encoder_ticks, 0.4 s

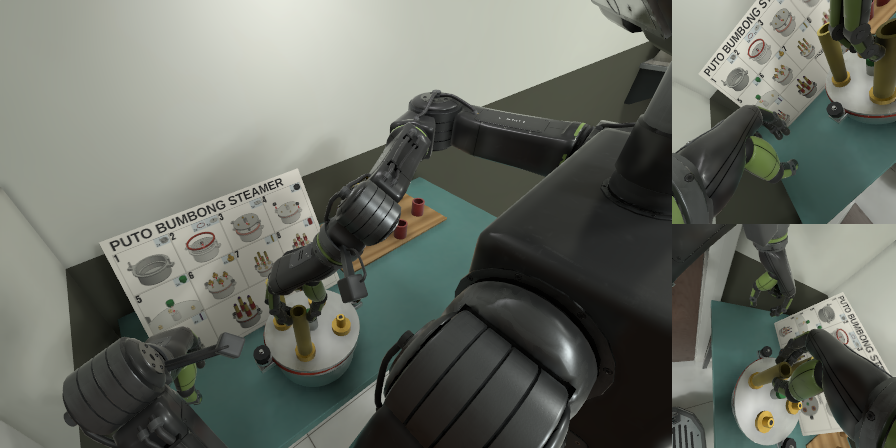R joints 91 -6 -91 109 53 -76 74, 320 197 1022, 3 1 -100, 69 72 3, 18, tips 15 30 124, 24 63 125, 6 63 125, -10 43 56, -22 42 51. L joints 9 25 33 127 49 -111 -22, 369 369 972, 0 0 -100, -93 36 0, 41, tips 15 -19 124, 23 -75 125, 6 -75 125, -10 -40 66, -22 -39 60. Torso joints 460. Base. Camera 11 356 1470, 61 -49 -62, -66 -75 -6
3085,1981,1009,3286,2654,1182,2886,18,15,30,124,24,63,125,6,63,125,-10,43,56,-22,42,51,2146,2329,2423,3487,2609,779,1803,41,15,-19,124,23,-75,125,6,-75,125,-10,-40,66,-22,-39,60,460,0,0,2048

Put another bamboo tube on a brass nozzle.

3085,1981,1009,3286,2653,1182,2886,37,15,19,124,24,74,125,6,75,125,-10,42,57,-22,41,52,2146,2329,2423,3487,2609,780,1803,41,15,-19,124,23,-74,125,6,-75,125,-10,-40,66,-21,-39,60,460,0,0,2048
